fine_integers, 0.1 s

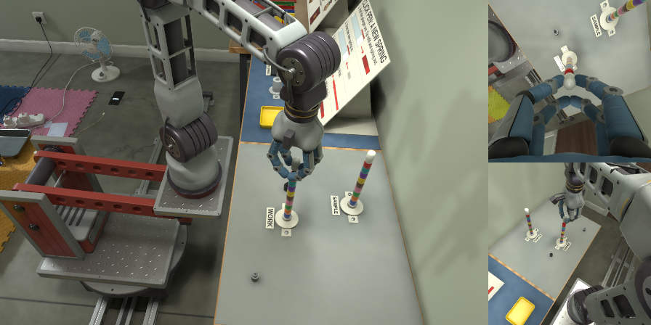R 599 -225 217, 0 0 -100, 91 -42 0, 11, tips 19 -13 146, 18 14 147, -18 6 144, -18 -6 144. Camera 545 -725 771, -6 67 -74, 100 9 0
59891,-22518,21699,-26484,-16847,-24,1142,1869,-1345,14641,1842,1397,14652,-1842,637,14366,-1842,-584,14370

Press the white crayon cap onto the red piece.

59891,-22519,20899,-26485,-16848,-25,0,1869,-378,14253,1842,25,14140,-1842,35,14115,-1842,14,14118
